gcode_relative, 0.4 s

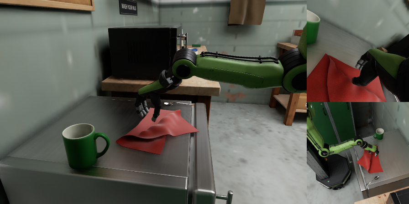R 528 -325 56, 8 -4 -100, 91 -42 9, 33, tips 15 23 125, 21 71 125, 4 71 125, -13 71 122. Camera 389 282 354, 18 -91 -37, -98 -19 -2

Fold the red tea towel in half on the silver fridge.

G91 G1 X-23.8 Y20.7 Z-9.8 A0.1 B0.1 C3.1 S33.1
